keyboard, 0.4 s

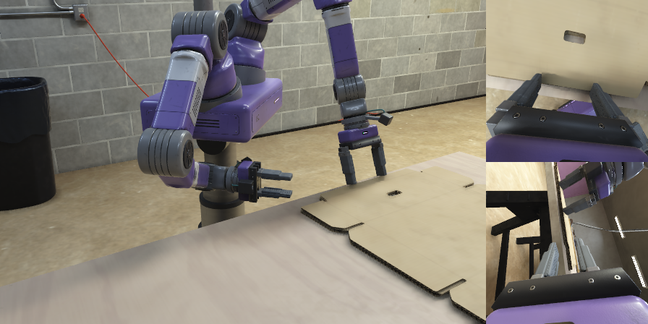R 99 452 1025, 95 0 -31, 0 -100 0, 36. L 304 440 1051, 18 93 -31, -86 0 -51, 94. Camera 1267, -1 35 94, 100 2 0

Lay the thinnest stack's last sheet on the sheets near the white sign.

L> a12 r58 w21
